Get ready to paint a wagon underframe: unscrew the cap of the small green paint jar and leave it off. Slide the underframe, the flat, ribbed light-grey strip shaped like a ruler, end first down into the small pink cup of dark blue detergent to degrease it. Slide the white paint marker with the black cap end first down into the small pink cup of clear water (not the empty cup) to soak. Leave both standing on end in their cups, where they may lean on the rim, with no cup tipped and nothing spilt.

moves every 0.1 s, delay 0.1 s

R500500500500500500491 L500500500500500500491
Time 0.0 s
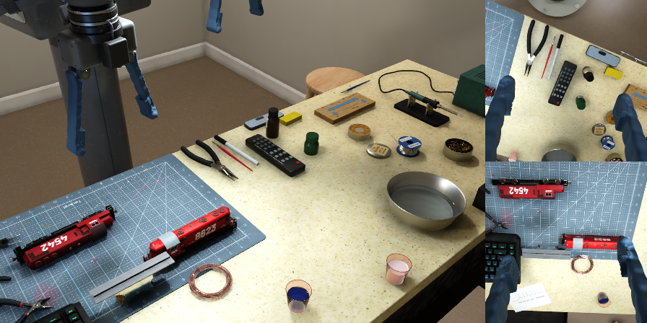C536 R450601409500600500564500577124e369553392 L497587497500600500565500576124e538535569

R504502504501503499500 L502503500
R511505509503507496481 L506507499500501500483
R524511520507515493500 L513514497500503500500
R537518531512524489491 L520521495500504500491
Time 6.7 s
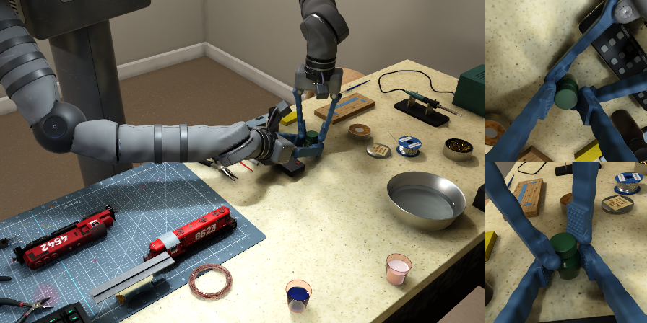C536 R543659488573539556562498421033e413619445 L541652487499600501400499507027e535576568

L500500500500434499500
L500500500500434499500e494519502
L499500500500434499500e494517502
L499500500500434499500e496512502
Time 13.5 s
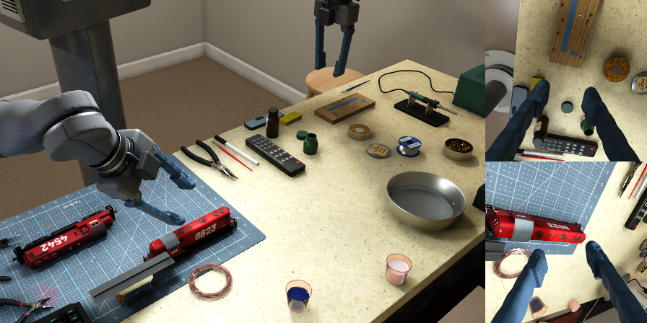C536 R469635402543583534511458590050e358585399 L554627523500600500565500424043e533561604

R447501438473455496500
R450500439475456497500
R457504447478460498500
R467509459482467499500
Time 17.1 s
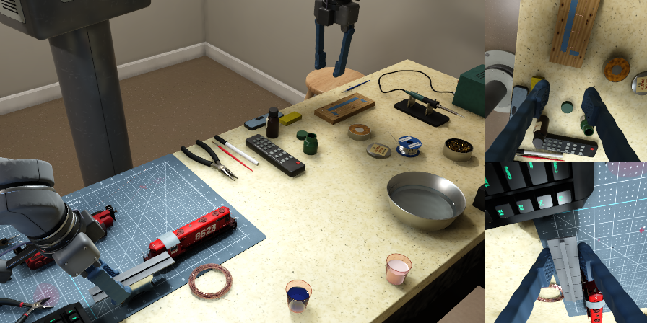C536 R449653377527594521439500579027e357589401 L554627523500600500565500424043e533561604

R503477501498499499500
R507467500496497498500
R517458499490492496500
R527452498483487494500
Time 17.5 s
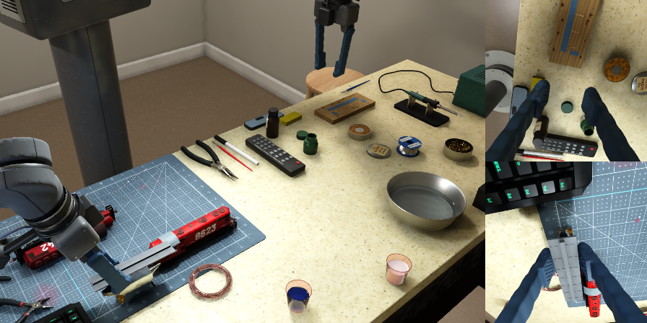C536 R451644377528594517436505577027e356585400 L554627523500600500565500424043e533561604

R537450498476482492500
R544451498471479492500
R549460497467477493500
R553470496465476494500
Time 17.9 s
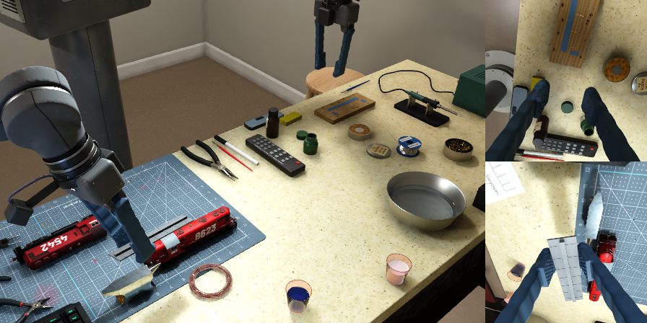C536 R464628376534594495422531555027e362583398 L554627523500600500565500424043e533561604

R554481496463476495500
R555488497462476497500
R556492497460477499500
R557494498459478501500
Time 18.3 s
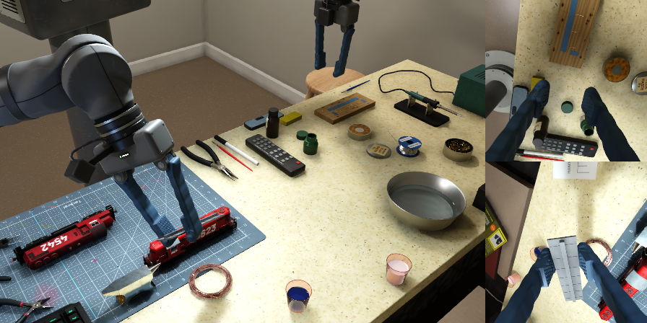C536 R482623375542584467414548513027e374587400 L554627523500600500565500424043e533561604

R557497497459479503500
R557499497458480505500
R556499497458482508500
R554497497458484509500
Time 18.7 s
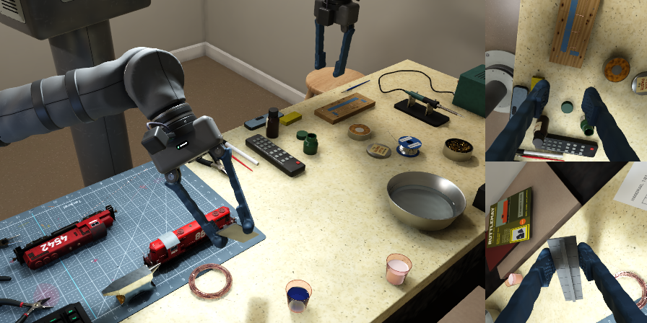C536 R501622373548566442413539471027e387591404 L554627523500600500565500424043e533561604

R551496499458486510500
R547498500461488510500
R538503501467491509500
R528509501476494507500
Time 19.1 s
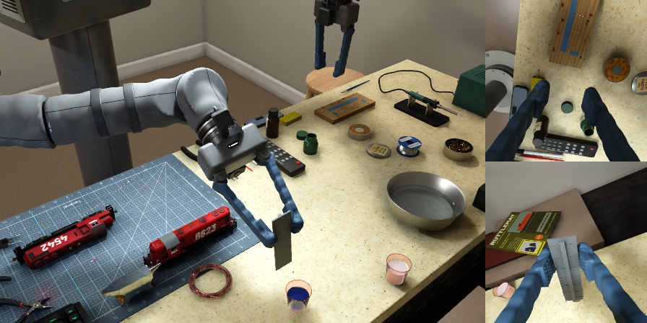C536 R517621373551542425416510447027e401592409 L554627523500600500565500424043e533561604

R516512500486497505500
R507513499
R502510499
hold
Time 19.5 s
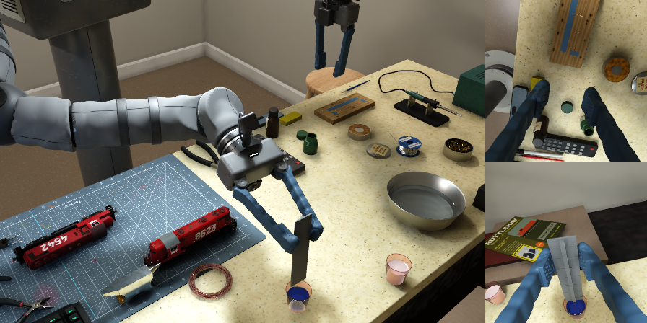C536 R522625373552534422417499445027e406593412 L554627523500600500565500424043e533561604

hold
hold
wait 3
R501502500499500500500
R502504500499500501500
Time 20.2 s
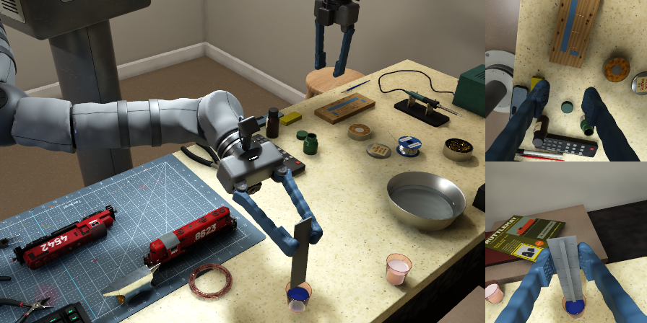C536 R522625372552534422417499445027e406594412 L554627523500600500565500424043e533561604

R503506501
R503507502499500501500
R502507502
R501507501
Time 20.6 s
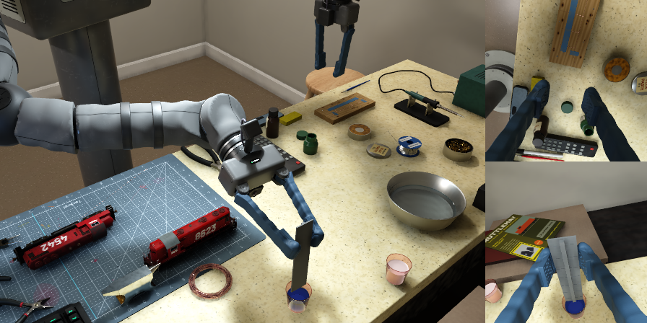C536 R522627373551534421417498445027e407594413 L554627523500600500565500424043e533561604

R501506500
R501506500
R501507500
R500508500
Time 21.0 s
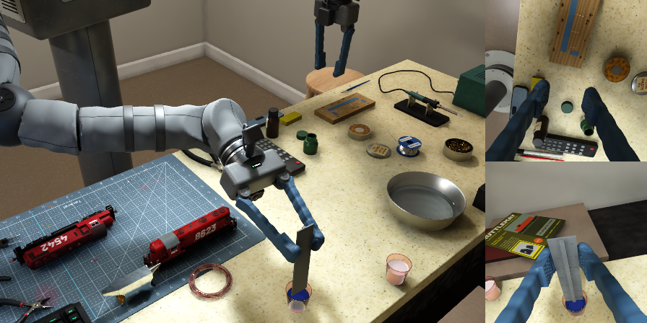C536 R523630373551534421417497445027e408595414 L554627523500600500565500424043e533561604

R500507499
R500506499
R500505500
R500505501
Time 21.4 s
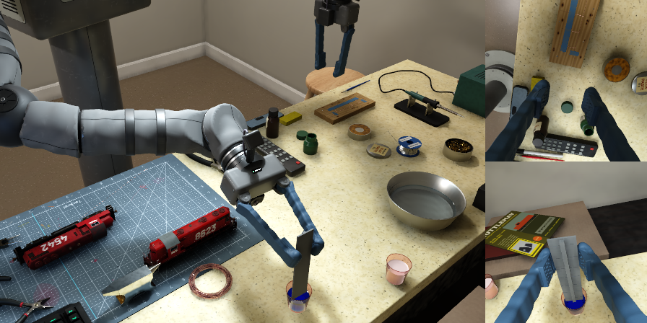C536 R523632372551534421417497445027e408596415 L554627523500600500565500424043e533561604

R500505501
R500505501
R500506501
R500500500
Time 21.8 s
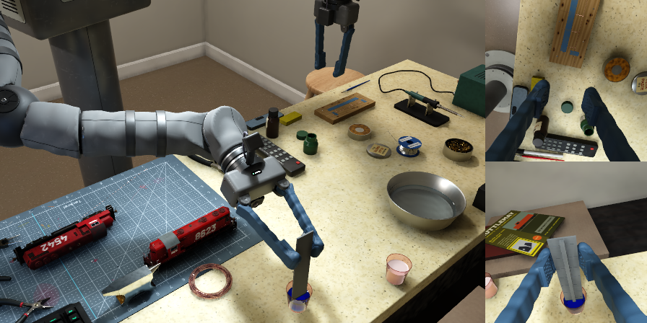C536 R523632373551533421417497445027e408596415 L554627523500600500565500424043e533561604

hold
hold
hold
hold
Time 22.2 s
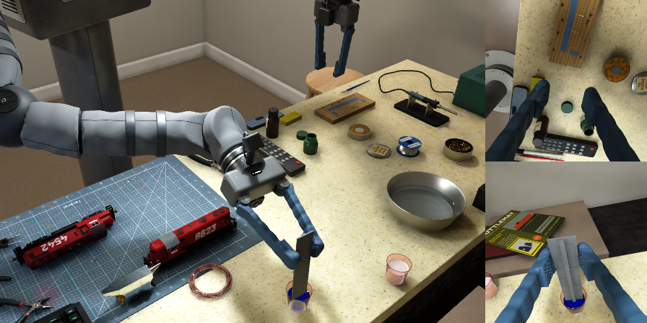C536 R523632373551534421417497445027e408596415 L554627523500600500565500424043e533561604

hold
R500500501500500500520
hold
hold
hold
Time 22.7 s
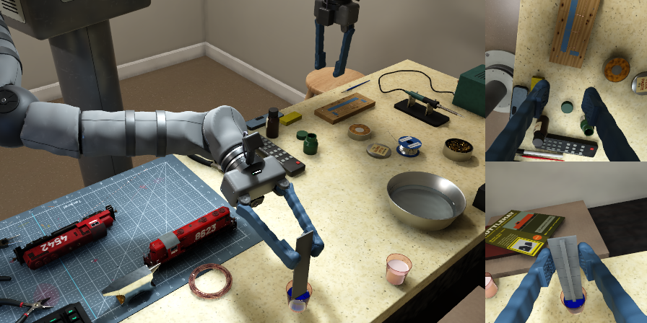C536 R523632373551534421417497445048e408596415 L554627523500600500565500424043e533561604

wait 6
R498499502
R495497507
R490494514500500500505
R485490521
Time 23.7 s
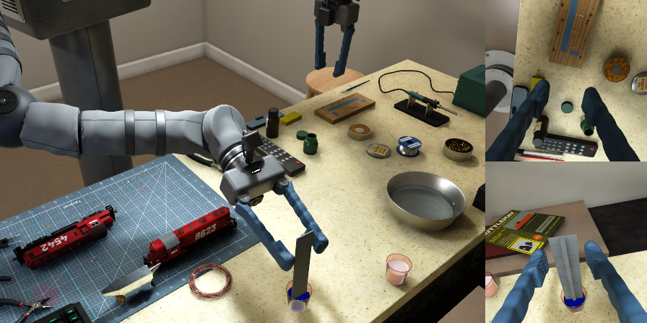C536 R522632374551534421417497445047e406597414 L554627523500600500565500424043e533561604

R480486529501500501500
R477482539502500502500
R477484550506500506505
R480491560512500511497
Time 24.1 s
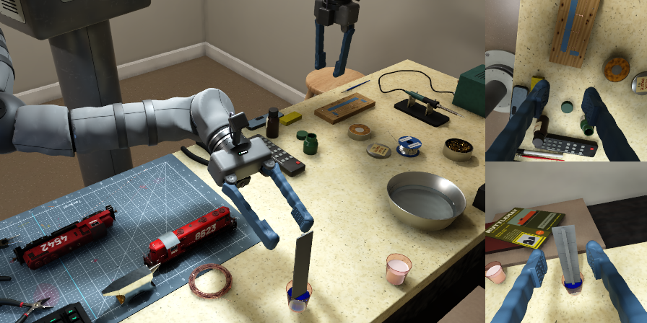C536 R515627385551536422417497444052e401600414 L554627523500600500565500424043e533561604

R484501569519500516500e515517522
R488510575524499520500
R491516578528499522500
R493519580529499524500
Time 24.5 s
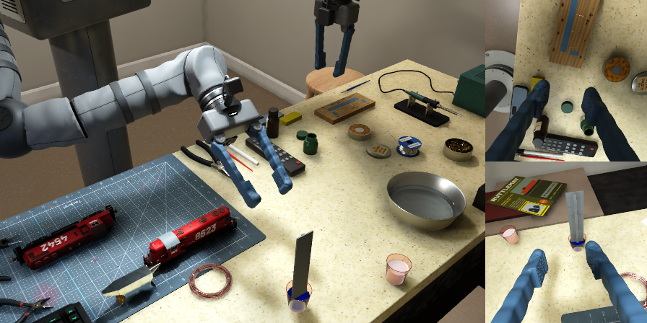C536 R510627407544560433418495443049e407606423 L554627523500600500565500424043e533561604

R493518580530498524500
R494516581530498524500
R494513578529498523500e542511566
R495510572527498520500e537497544
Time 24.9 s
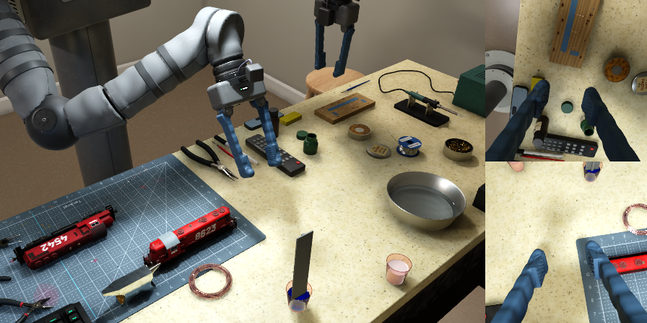C536 R508633434525588459421494439049e421612443 L554627523500600500565500424043e533561604

R495508566524497518500e529477507
R495510564524497518500e525463482
R494516568526498520500e525458478
R492522567527499519500e521465487
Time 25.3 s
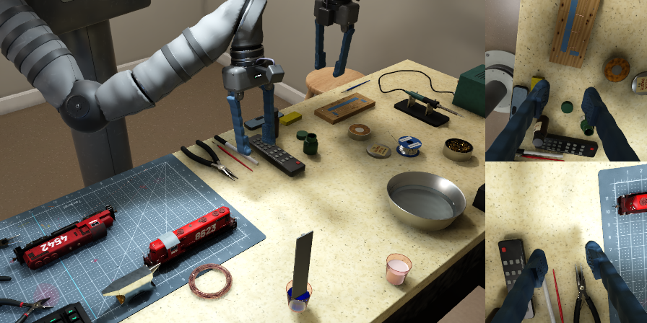C536 R506637457506599487424496435049e431603443 L554627523500600500565500424043e533561604

R492526561524499517500e516478497
R493526546518500512500e508493505
R495523529512500507500
R496516515
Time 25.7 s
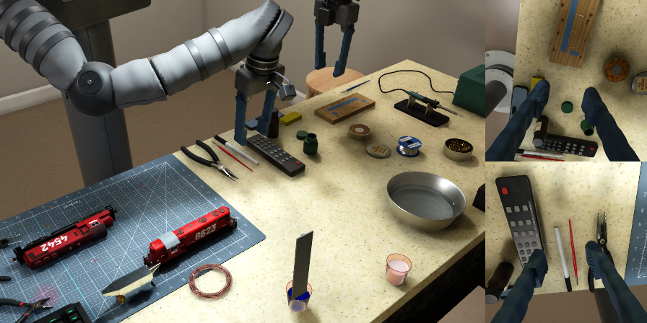C536 R504645476487599511425498433049e435598443 L554627523500600500565500424043e533561604

R498509506
hold
hold
hold
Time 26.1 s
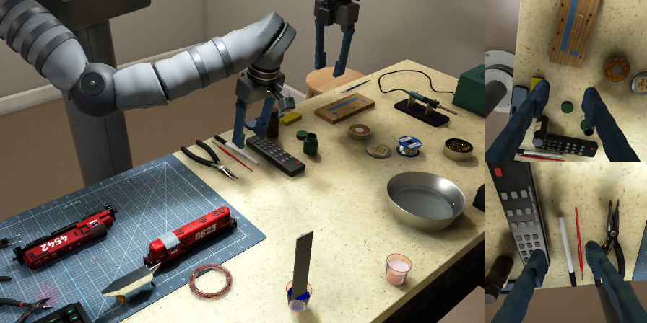C536 R503648478486598515425500434049e434600444 L554627523500600500565500424043e533561604

R500502500500500500467
R500504500
R500508501
R500510501
R499513501
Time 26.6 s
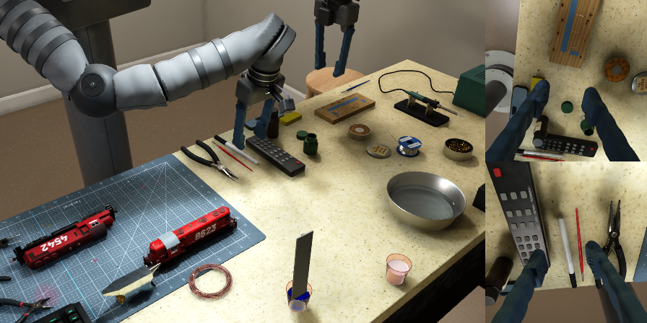C536 R503649478486598515425500433049e434601445 L554627523500600500565500424043e533561604

R498514502
R498514502
R498514502
R498515502
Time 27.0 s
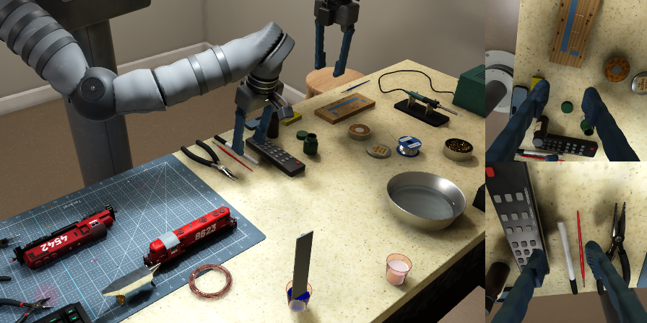C536 R503654479486598515425500433042e433604447 L554627523500600500565500424043e533561604

R497515502
R498515502
R498514502
R498512502
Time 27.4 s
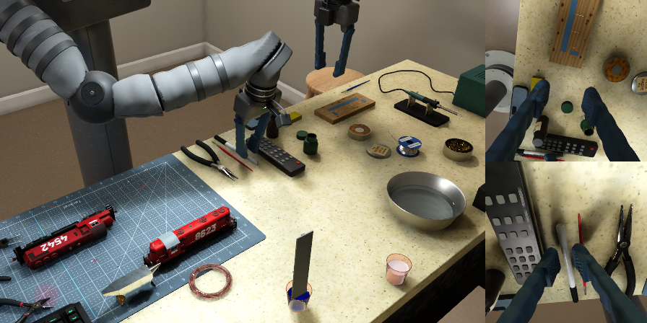C536 R502659479486598515425500433016e432606449 L554627523500600500565500424043e533561604

R499509501
hold
R500503500
hold
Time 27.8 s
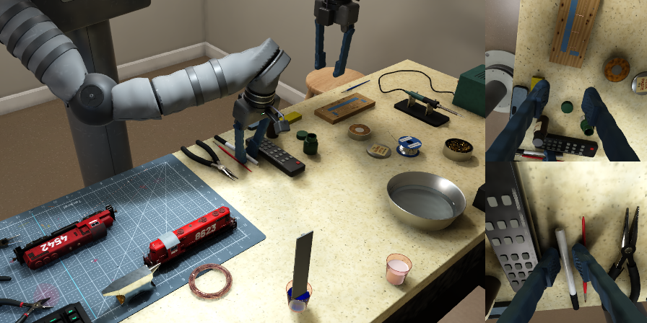C536 R502662480486598515425500433016e431607449 L554627523500600500565500424043e533561604

R500502500500500500492
hold
hold
hold
hold
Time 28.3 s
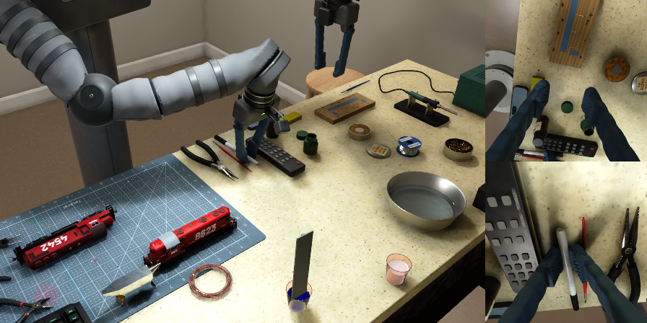C536 R502662480486598515425500433009e431607449 L554627523500600500565500424043e533561604

R499501500500500500497
hold
hold
hold
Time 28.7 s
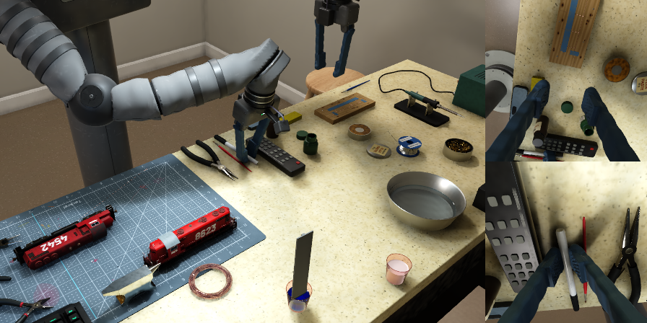C536 R502662480486598515425500433008e431607449 L554627523500600500565500424043e533561604

R500501500
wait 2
R500497500
R500491500
R501480499500500499500e502494494
R502470496499500498500e504489490
R508459488497499495500e505484484
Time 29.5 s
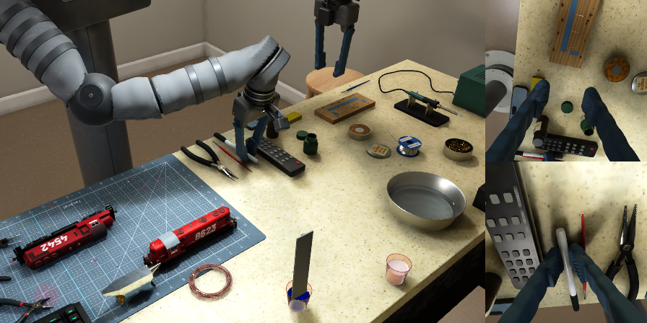C536 R502658480487598515425500433008e431606447 L554627523500600500565500424043e533561604

R515452480496498492500e506479480
R521447472494497488500e506477478
R524446467493496486500e504477478
R525445463492496484500e502479479
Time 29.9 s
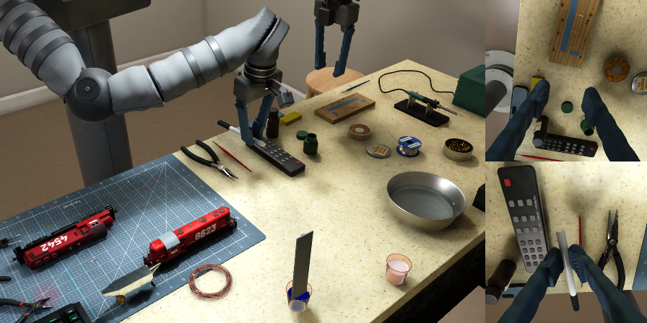C536 R507642473497599510427504432008e433599440 L554627523500600500565500424043e533561604

R526446460491495483500e501482482
R530453455489495481500e499490488
R534463451488495480500e496499494
R539474447486494478500
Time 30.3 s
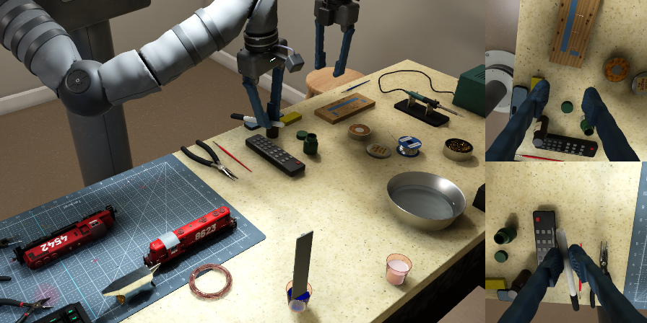C536 R516625459517599499433511427008e433594436 L554627523500600500565500424043e533561604

R542482443485494476500
R544488441483494474500
R544491439482494473500
R545494439481494473500
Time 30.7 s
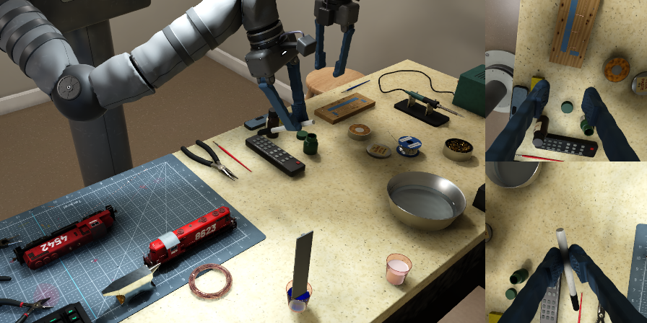C536 R530619440542589485441515420008e428597432 L554627523500600500565500424043e533561604

R545497439480494473500
R543498438480495473500
R541499437479495474500
R541497437479496474500
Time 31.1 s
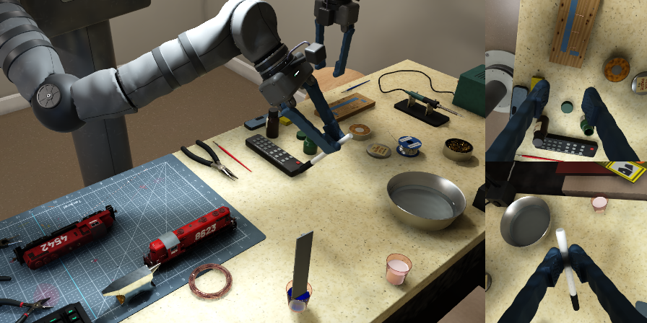C536 R544618419567569471450512414008e422598426 L554627523500600500565500424043e533561604

R541496437479496474500
R541495440480497475500
R538496444481497477500
R531502458484497481500
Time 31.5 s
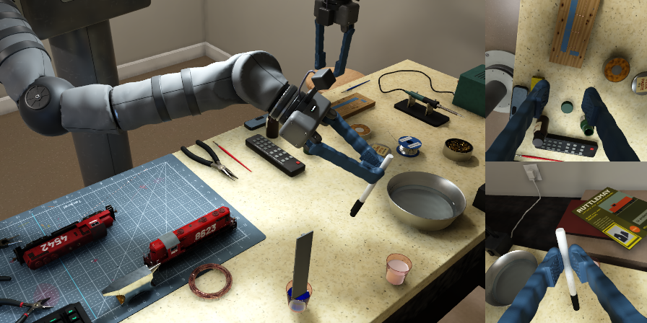C536 R558616398583539460455505411008e422596425 L554627523500600500565500424043e533561604

R522510472488498487500
R511515487
R505515496
R501511500499500498500
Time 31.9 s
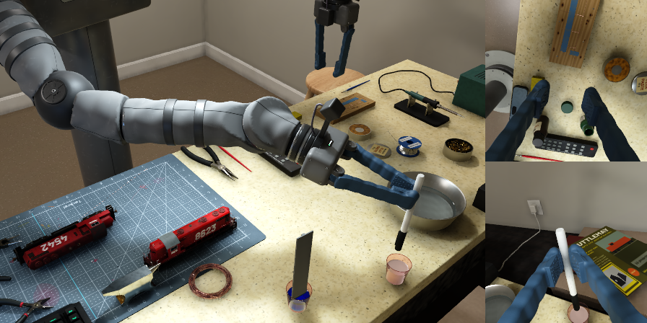C536 R565618388588522458457499410008e426597430 L554627523500600500565500424043e533561604

hold
hold
hold
hold
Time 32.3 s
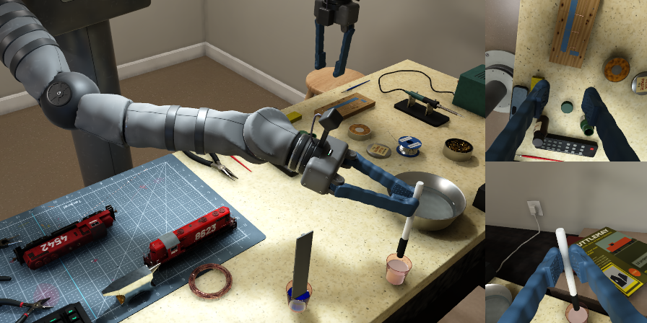C536 R566620388588521458457499410008e426598432 L554627523500600500565500424043e533561604

R500501501
R500503501
R501505501
R502507501
R502508501
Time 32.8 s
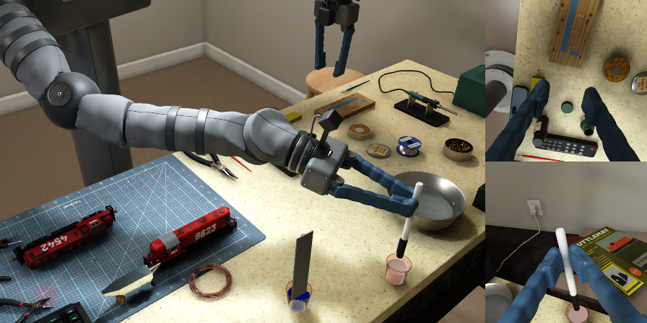C536 R566621388588521458457499410008e427599433 L554627523500600500565500424043e533561604

R501508500
R500508499
R500506500
R500506501
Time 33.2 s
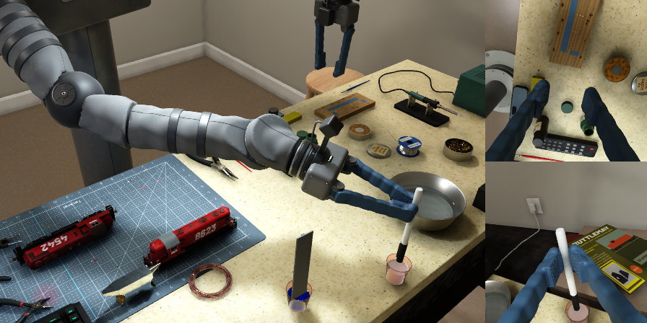C536 R566624388588521458457499410008e428599434 L554627523500600500565500424043e533561604

R500507500
R500507500
R500507500
R500507500
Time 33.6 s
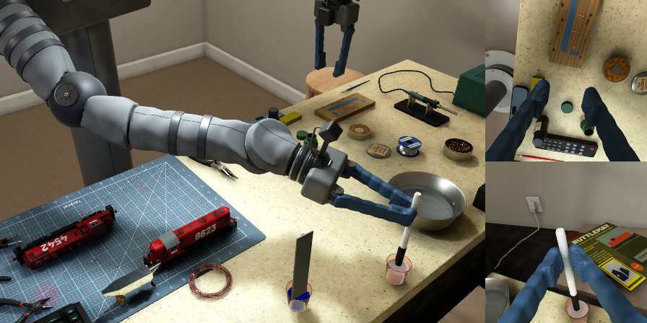C536 R566626389588521458457499410008e428600435 L554627523500600500565500424043e533561604

R499508500
R500508500
R500508501
R500508501
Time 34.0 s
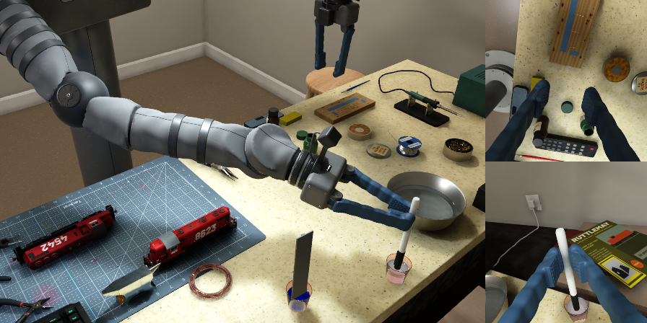C536 R566629389588521458457499410008e429600437 L554627523500600500565500424043e533561604

R500508500
R500508500
R500507500
R500506500
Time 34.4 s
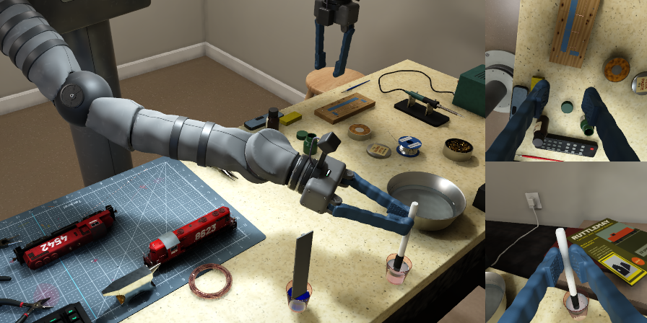C536 R566631389588521458457499410008e430601439 L554627523500600500565500424043e533561604

R500504500
R500503500
R500503500
R500503500
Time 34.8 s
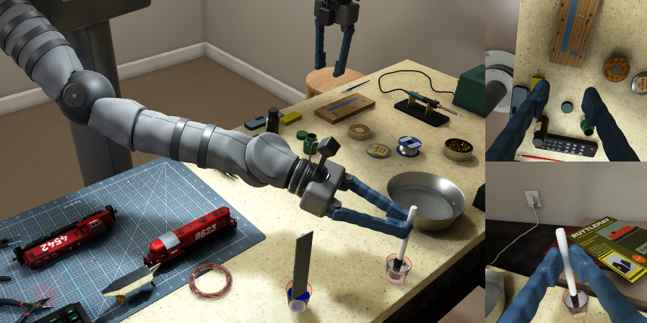C536 R566633389588521458457499410008e430601440 L554627523500600500565500424043e533561604

R500503500
R500500500
hold
hold
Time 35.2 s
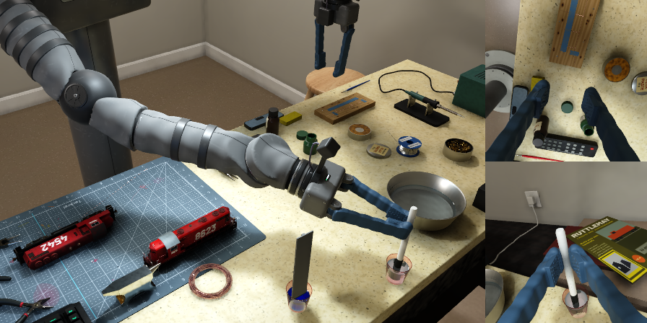C536 R566633389588521458457499410008e431601440 L554627523500600500565500424043e533561604

hold
hold
hold
R500500500500500500524
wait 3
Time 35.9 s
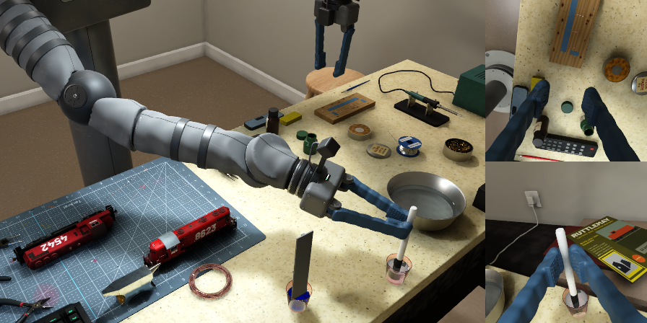C536 R566633389588521458457499410022e431601440 L554627523500600500565500424043e533561604

hold
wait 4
R499500500
R498499500
R494498502
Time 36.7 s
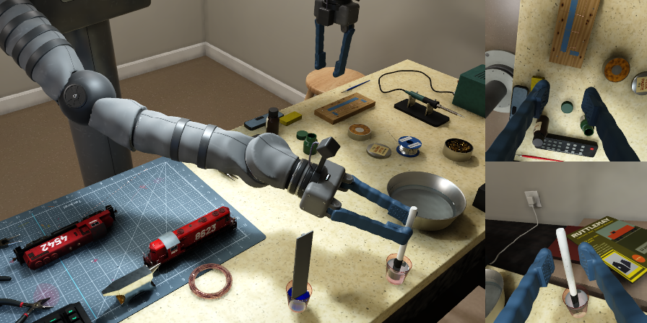C536 R566633389588521458457499410032e430602440 L554627523500600500565500424043e533561604

R488497505500500500504
R479495509
R470492513500499500513
R463484518
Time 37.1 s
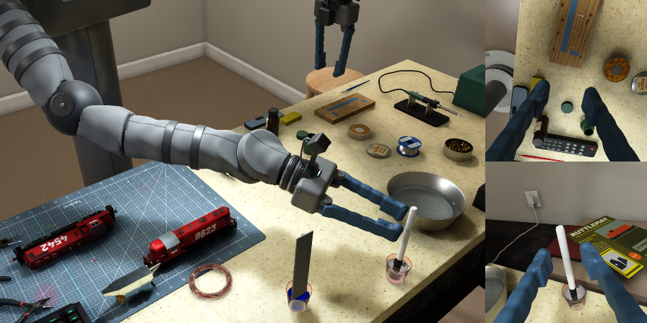C536 R560631391588521458457499410045e421606434 L554627523500600500565500424043e533561604

R458477522500499500505
R455470524
R456468523
R463472518
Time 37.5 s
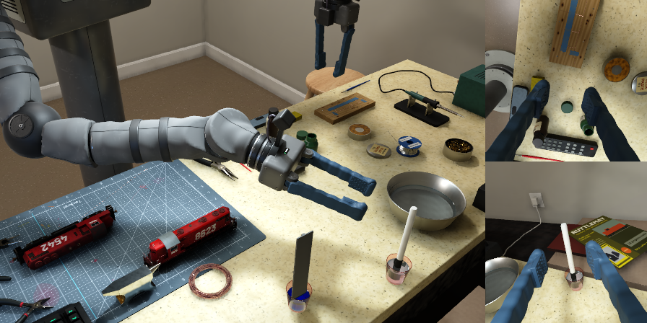C536 R546622399588521458458499409050e405612427 L554627523500600500565500424043e533561604

R474479512
R485487506
hold
hold
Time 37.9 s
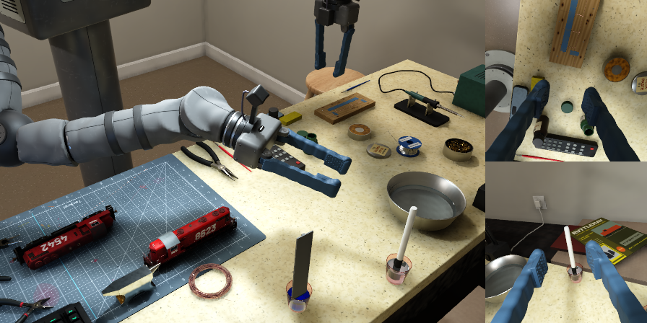C536 R539617402589521459458499409050e398612424 L554627523500600500565500424043e533561604

hold
hold
hold
hold
